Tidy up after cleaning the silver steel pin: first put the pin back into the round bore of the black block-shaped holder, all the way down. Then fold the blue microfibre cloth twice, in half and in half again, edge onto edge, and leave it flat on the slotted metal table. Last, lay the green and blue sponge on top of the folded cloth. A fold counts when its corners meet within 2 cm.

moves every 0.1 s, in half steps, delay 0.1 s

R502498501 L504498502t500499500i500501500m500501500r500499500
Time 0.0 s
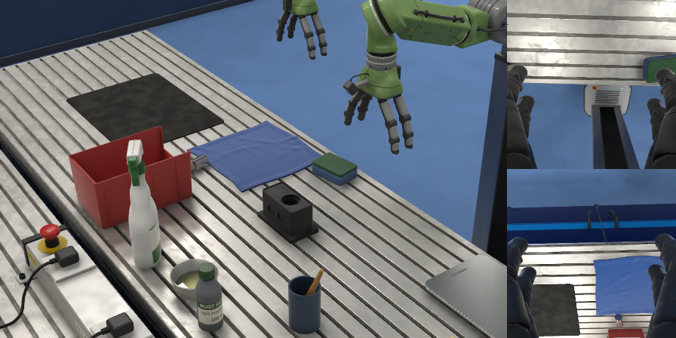C532 R521721753500600500556500417126t518426647i518574647m482574647r482426647e592686767 L556714620500600500444500583127t518574647i518426647m482426647r482574647e621668658

R487494482497498505500t500506500i500494500m500494500r500506500 L504490497501478503500t500494500i500506500m500506500r500494500
R462484452495498511500t500512500i500489500m500489500r500511500 L506478492503444508500t500488500i500512500m500512500r500488500
R441478430490496515500t500511500i500489500m500489500r500511500 L508468488504420513500t500489500i500512500m500512500r500488500
R434476422489496517500t500509499i500490499m500490499r500511499e447502471 L509468487504414515500t500491500i500511500m500511500r500489500
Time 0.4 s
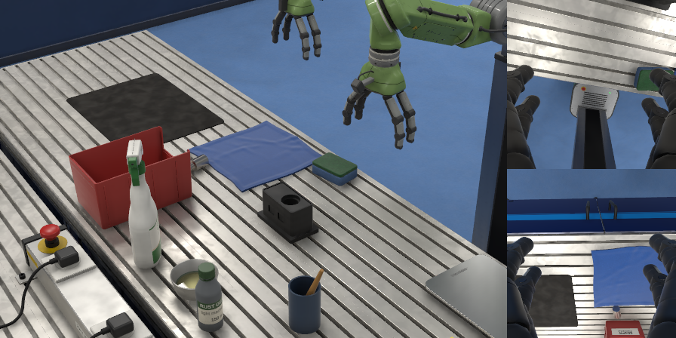C532 R516719747496600498557501418114t518435647i518565647m482565647r482435647e589687766 L556711619496600501426497567115t518565647i518435647m482435647r482565647e621669658

R434476422488494519500t500506500i500489500m500489500r500511500 L507466486504412515500t500494500i500511500m500511500r500489500
R434474422488494519500t500505500i500489500m500489500r500511500 L508466488504412513500t500495500i500511500m500511500r500489500
R433474424487496521500t500506500i500488500m500488500r500512500e466506478 L510464489504412513500t500495500i500511500m500511500r500489500e508508497
R435476425489496521500t500507500i500489500m500489500r500511500e479496483 L509466491504414513500t500493500i500511500m500511500r500489500e507504499
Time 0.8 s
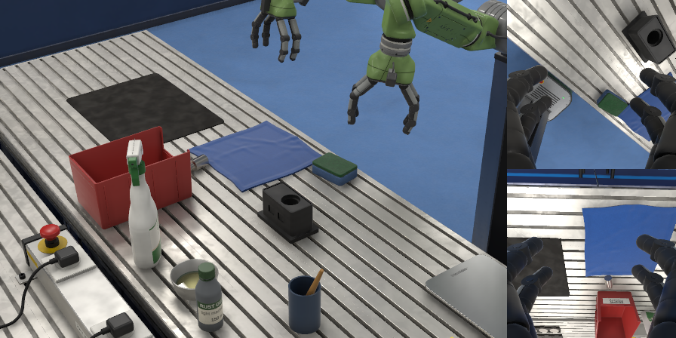C532 R500714728483598489560502420091t518444647i518551647m482551647r482449647e576687758 L557704615485599497401485503091t518556647i518450647m482450647r482550647e625674657

R436476423488496519500t500508500i500489500m500489500r500511500e484490483 L508464488506414514500t500492500i500511500m500511500r500489500e505502498
R436474423488496519500t500508500i500488500m500488500r500512500 L508464488508414515500t500491500i500512500m500512500r500488500
R435474425489496517500t500508500i500488500m500488500r500512500e474490480 L508466488512416515500t500491500i500512500m500512500r500488500e503498495
R436476427488496519500t500509500i500488500m500488500r500512500 L505470489516420517500t500491500i500512500m500512500r500488500
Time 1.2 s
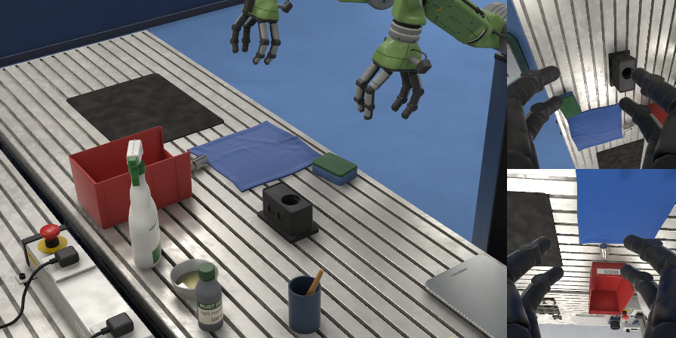C532 R488710715473595483562503421070t518453647i518539647m482539647r482461647e571684753 L558697613478597491415477452070t518547647i518461647m482461647r482539647e626675657

R438478428488494519500t500509500i500495500m500495500r500505500 L505470489520422519500t500492500i500512500m500512500r500488500e507496490
R439478429490496520500t500511500i500495500m500495500r500505500 L508470488521424522500t500490500i500506500m500506500r500494500
R441478430490496520500t500512500i500496500m500496500r500503500 L510468489521424522500t500488500i500506500m500506500r500494500
R441478430488496519500t500503500i500492499m500492499r500508499 L509466491519424521500t500488500e505502494
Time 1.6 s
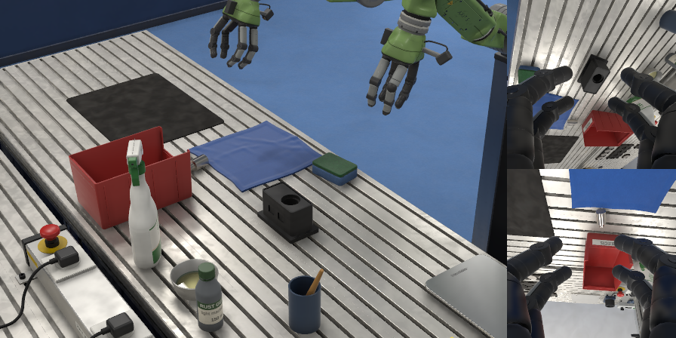C532 R474706700464590476564505423050t518465647i518531647m482531647r482470647e563679747 L558692611470595490457478412047t518535647i518473647m482473647r482527647e628675656

R440478432489496517500t500510498i500480495m500480495r500520495 L507468490520424519500t500497499i500507498m500507498r500493498
R440478432488496519500t500501500i500499500m500499500r500501500 L507468490521424520500t500490497i500517495m500517495r500483495
R439478429488496519500t500503500i500505501m500505501r500495501 L507470490521422522500t500497499i500503499m500503499r500497499
R438480431488496519500 L507470490521424522500t500497500i500495501m500495501r500505501e501500498
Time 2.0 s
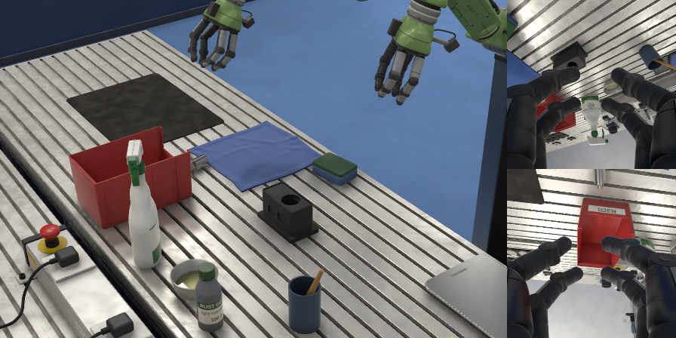C532 R459702683454583468566507425035t518472646i518523646m482523646r482477646e554670738 L559684608462591484519491402022t518523645i518485644m482485644r482515644e629677654

R456480449491496513500 L505476494515442514500
R483490476 L505486498507472508500t500501501
R499496497
R503498504498500504500 L504498502500500500500
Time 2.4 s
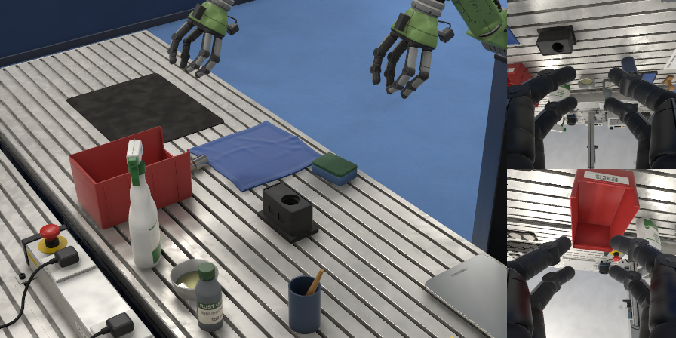C532 R453700676451579464567508426039t518472646i518528647m482528647r482472647e551664735 L559681607460590481544500410033t518524646i518476646m482476646r482524646e629677655

hold
hold
L502498501
hold
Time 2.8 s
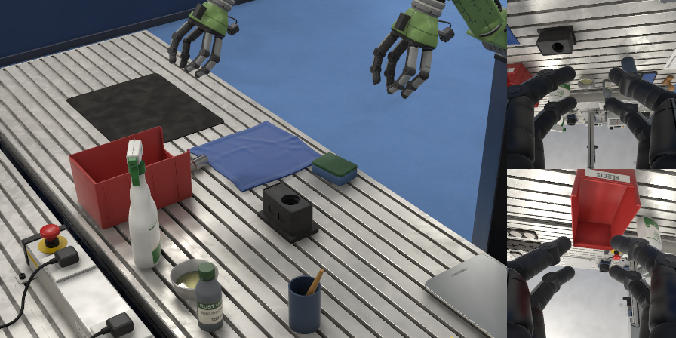C532 R453700676450578464567509426039t518472646i518528647m482528647r482472647e552665736 L559681607461590481544500410033t518525647i518476646m482476646r482524646e629677655

hold
R507496504 L504496504
hold
hold
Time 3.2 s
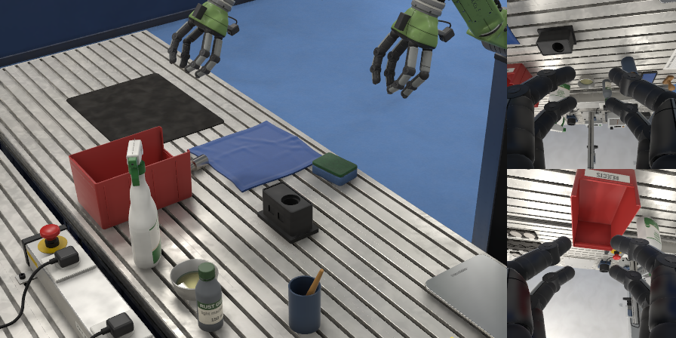C532 R453700676450578464566509426039t518472646i518528647m482528647r482472647e552666736 L559681607461590481544500410033t518525647i518476646m482476646r482524646e629676655

L504498502
hold
R504500502
R504504502e493522496 L504504502
R503514504e493532496 L504514502
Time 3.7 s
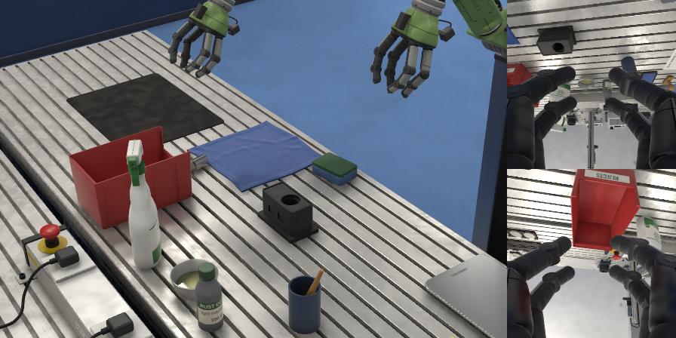C532 R453700676449578464566509426039t518472646i518528647m482528647r482472647e552667736 L560681607461590481544500410033t518525647i518476646m482476646r482524646e629677655

R503526504e495534497 L504526502
R502534501e496530498 L502534501e500532500
R504546502e497542496 L502548501e500544500
R504554502e498550499 L504556502e498554499
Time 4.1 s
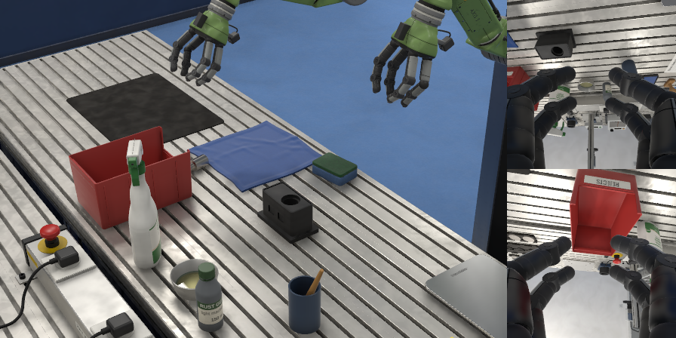C532 R453706676450578464567509426039t518472646i518528647m482528647r482472647e551673735 L560687607461590481544500410033t518525647i518476646m482476646r482524646e629682655

R505562503e498554499 L504562502e498564499
R504558502e498550499 L502556501e498558499
R504550502e496544498 L502550501e496550498
R504542502e496540498 L503544504e496546498
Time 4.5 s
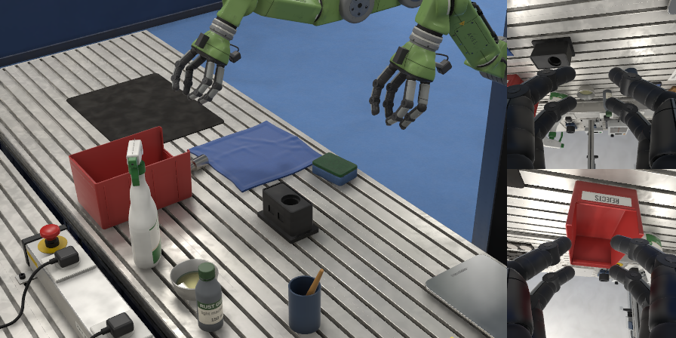C532 R453719676450578464567509426039t518472646i518528647m482528647r482472647e552687735 L560701607461590481544500410033t518525647i518476646m482476646r482524646e630696655

R504544502e496540498 L503544504e496546498
R504544502e496542498 L504544502e496546498
R504546502e496542498 L502546501e497546496
R504544502e498540499 L502544501e496546498
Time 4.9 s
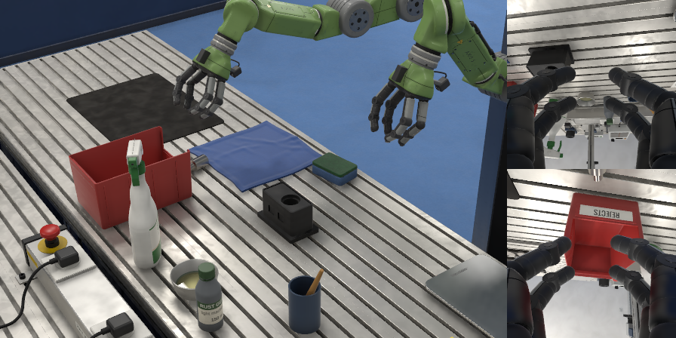C532 R453728676450578464567509426039t518472646i518528647m482528647r482472647e552694735 L560709607461590481544500410033t518525647i518476646m482476646r482524646e630703655

R504542502e496538498 L502542501e496544498
R504540502e496538498 L504540502e496542498
R504538502e496538498 L504540502e496542498
R504542502e496538498 L504542502e498544499
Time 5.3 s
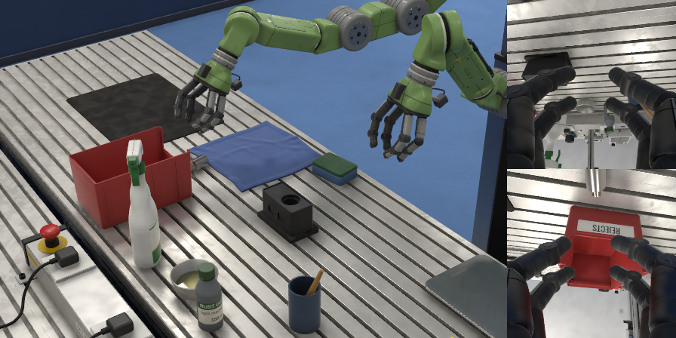C532 R453738676450578464567509426039t518472646i518528647m482528647r482472647e552706735 L560719607461590481544500410033t518525647i518476646m482476646r482524646e630714655

R504540502e496538498 L504540502e496542498
R504540502e496538498 L502540501e496542498
R504540502e496538498 L502540501e496542498
R504540502e496536498 L502540501e496542498
